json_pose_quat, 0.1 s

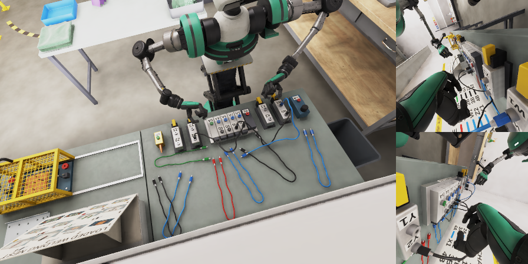R 371 -263 142, 86 23 -46, -26 97 0, 11, tips 18 29 106, 17 65 107, 7 43 74, -10 40 66, -21 39 59. L 351 136 134, 92 -23 -33, 23 97 -4, 11, tips 18 -28 107, 17 -66 108, 6 -43 74, -10 -41 66, -21 -39 59. Base. Camera 863 -331 992, -46 4 -89, 25 96 -9
{"right": {"position": [0.371, -0.263, 0.142], "rotation": [0.515, -0.111, 0.847, 0.068], "gripper": 0.011, "thumb": [0.018, 0.029, 0.106], "index": [0.017, 0.065, 0.107], "middle": [0.007, 0.043, 0.074], "ring": [-0.010, 0.040, 0.066], "little": [-0.021, 0.039, 0.059]}, "left": {"position": [0.351, 0.136, 0.134], "rotation": [0.574, 0.086, 0.810, -0.083], "gripper": 0.011, "thumb": [0.018, -0.028, 0.107], "index": [0.017, -0.066, 0.108], "middle": [0.006, -0.043, 0.074], "ring": [-0.010, -0.041, 0.066], "little": [-0.021, -0.039, 0.059]}, "base": [0.000, 0.000, 0.000]}

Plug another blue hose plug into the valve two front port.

{"right": {"position": [0.371, -0.263, 0.141], "thumb": [0.018, 0.028, 0.106], "middle": [0.006, 0.043, 0.074], "ring": [-0.010, 0.040, 0.065], "little": [-0.020, 0.039, 0.059]}, "left": {"position": [0.353, 0.135, 0.134], "rotation": [0.573, 0.081, 0.811, -0.086], "index": [0.017, -0.065, 0.108], "middle": [0.006, -0.044, 0.074]}}
